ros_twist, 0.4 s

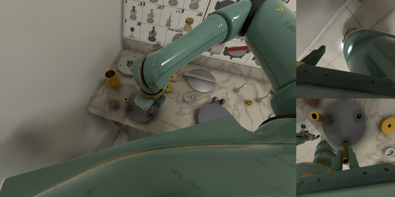R 287 -69 939, 0 0 -100, 59 -81 0, 16. L 118 235 468, 0 0 -100, 0 -100 0, 110. Base. Head -15 64. Camera 126 -16 1351, 42 -11 -90, -26 -97 0

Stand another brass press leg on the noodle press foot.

right_twist: {linear: {x: -0.003, y: 0.000, z: -0.019}, angular: {x: 0.00, y: 0.00, z: 0.00}}
right_gripper: {position: 0.010}
left_twist: {linear: {x: 0.000, y: 0.000, z: 0.000}, angular: {x: 0.00, y: 0.00, z: 0.00}}
left_gripper: {position: 0.110}
cmd_vel: {linear: {x: 0.000, y: 0.000}, angular: {z: 0.000}}
head: {pan: 0.00, tilt: 0.00}
